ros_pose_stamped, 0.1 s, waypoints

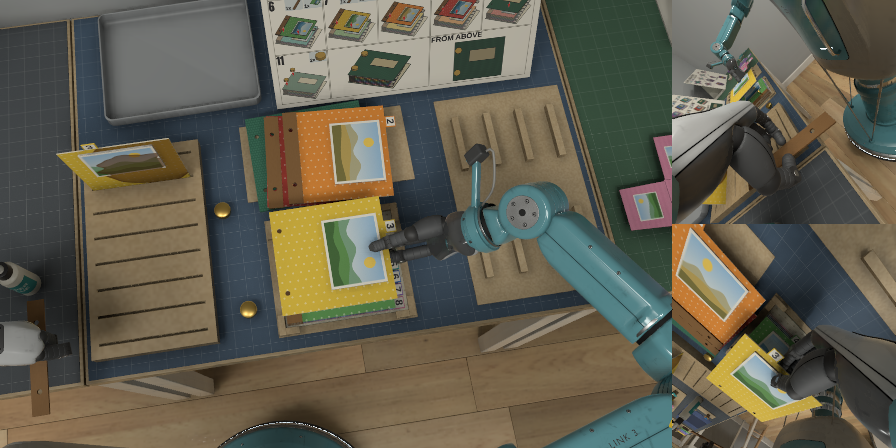R 432 -236 85, -3 99 -12, 2 -12 -99, 0, tips 15 40 123, 21 52 125, 4 52 125. L 346 228 92, 1 0 -100, -1 100 0, 9, tips 17 -30 107, 18 -62 109, 6 -45 64. Base. Camera 199 -143 979, 29 -4 -95, -14 -99 0
right_pose: {position: {x: 0.4320, y: -0.2364, z: 0.0851}, orientation: {x: -0.747, y: -0.019, z: 0.003, w: 0.664}}
right_gripper: {position: 0.0000}
right_thumb: {thumb_x: 0.0154, thumb_y: 0.0398, thumb_z: 0.1231}
right_index: {index_x: 0.0212, index_y: 0.0523, index_z: 0.1245}
right_middle: {middle_x: 0.0043, middle_y: 0.0523, middle_z: 0.1250}
left_pose: {position: {x: 0.3456, y: 0.2284, z: 0.0924}, orientation: {x: -0.005, y: 1.000, z: -0.001, w: 0.003}}
left_gripper: {position: 0.0087}
left_thumb: {thumb_x: 0.0174, thumb_y: -0.0295, thumb_z: 0.1072}
left_index: {index_x: 0.0178, index_y: -0.0618, index_z: 0.1086}
left_middle: {middle_x: 0.0064, middle_y: -0.0446, middle_z: 0.0644}
base: {forward: 0.0000, left: 0.0000, turn_left: 0.000}

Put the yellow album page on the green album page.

right_pose: {position: {x: 0.4302, y: -0.2372, z: 0.0725}, orientation: {x: -0.740, y: -0.004, z: 0.004, w: 0.672}}
right_gripper: {position: 0.0006}
right_thumb: {thumb_x: 0.0196, thumb_y: 0.0778, thumb_z: 0.1001}
right_index: {index_x: 0.0192, index_y: 0.0266, index_z: 0.1095}
right_middle: {middle_x: 0.0050, middle_y: 0.0371, middle_z: 0.1164}
left_pose: {position: {x: 0.3457, y: 0.2284, z: 0.0923}, orientation: {x: 0.000, y: 1.000, z: 0.001, w: 0.000}}
left_gripper: {position: 0.0000}
left_thumb: {thumb_x: 0.0172, thumb_y: -0.0325, thumb_z: 0.1051}
left_index: {index_x: 0.0186, index_y: -0.0571, index_z: 0.1055}
left_middle: {middle_x: 0.0064, middle_y: -0.0436, middle_z: 0.0652}
base: {forward: 0.0004, left: 0.0000, turn_left: 0.000}
